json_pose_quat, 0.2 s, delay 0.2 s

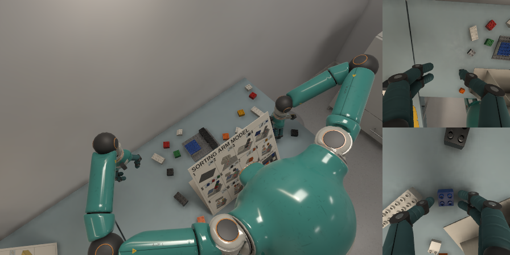R 302 -316 830, 0 0 -100, -88 48 0, 45, tips 0 -32 146, 12 30 147, -12 30 147. L 463 365 1063, 0 0 -100, -1 -100 0, 49, tips 0 34 145, 12 -32 146, -12 -32 146. Base. Camera 4 304 1932, 46 -24 -86, -59 -80 -9
{"right": {"position": [0.302, -0.316, 0.830], "rotation": [0.001, 0.512, -0.859, 0.000], "gripper": 0.045, "thumb": [0.000, -0.032, 0.146], "index": [0.012, 0.030, 0.147], "middle": [-0.012, 0.030, 0.147]}, "left": {"position": [0.463, 0.365, 1.063], "rotation": [0.000, -1.000, 0.004, -0.001], "gripper": 0.049, "thumb": [0.000, 0.034, 0.145], "index": [0.012, -0.032, 0.146], "middle": [-0.012, -0.032, 0.146]}, "base": [0.000, 0.000, 0.000]}

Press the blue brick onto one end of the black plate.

{"right": {"position": [0.304, -0.315, 0.824], "rotation": [0.001, 0.515, -0.857, 0.000], "gripper": 0.046, "index": [0.012, 0.031, 0.147], "middle": [-0.012, 0.031, 0.147]}, "left": {"position": [0.464, 0.365, 1.063], "gripper": 0.050, "index": [0.012, -0.033, 0.146], "middle": [-0.012, -0.033, 0.146]}}
